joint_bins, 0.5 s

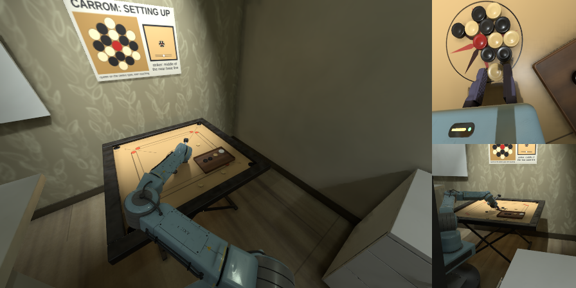R joints -48 80 -84 88 -59 -55 -27, 763 76 538, 69 -12 -72, -17 -99 0, 30. Torso joints 121. Base. Camera 23 152 1127, 77 -30 -56, -36 -93 0

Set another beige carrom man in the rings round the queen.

129 130 129 124 127 130 130 85 128 128 128 128
